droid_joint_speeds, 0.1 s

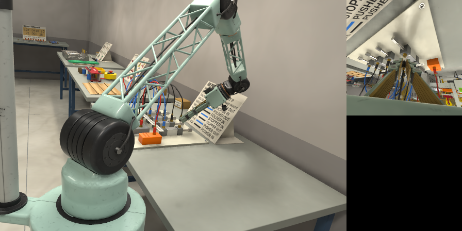R joints 35 46 91 44 71 42, 780 -256 111, 15 70 -70, -98 21 0, 13. Torso joints 19. Base. Camera -617 -176 534, 96 -1 -29, 3 -99 13

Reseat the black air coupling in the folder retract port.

[-0.02, -0.01, 0.00, -0.07, -0.05, 0.07, 1.00, 0.000, 0.000, 0.000, 0.00]
